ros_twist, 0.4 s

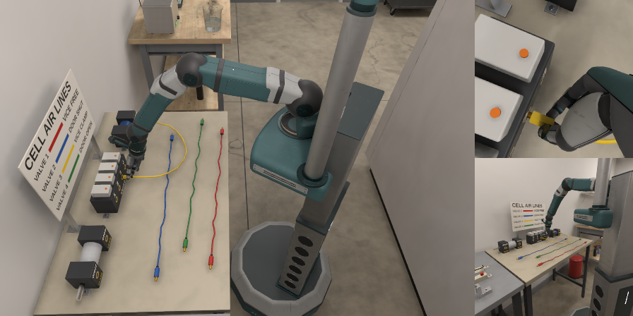R 616 301 53, 1 66 -75, 33 -71 -62, 1, tips 15 37 124, 15 62 125, 7 45 63. Base. Camera -170 784 1107, 33 -57 -75, -86 -52 1

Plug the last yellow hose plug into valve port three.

twist: {linear: {x: 0.023, y: 0.022, z: 0.006}, angular: {x: 0.00, y: 0.00, z: 0.01}}
gripper: {position: 0.000}
thumb: {thumb_x: 0.005, thumb_y: 0.022, thumb_z: -0.020}
index: {index_x: 0.006, index_y: -0.022, index_z: -0.022}
middle: {middle_x: 0.000, middle_y: 0.000, middle_z: -0.003}
cmd_vel: {linear: {x: 0.000, y: 0.000}, angular: {z: 0.000}}
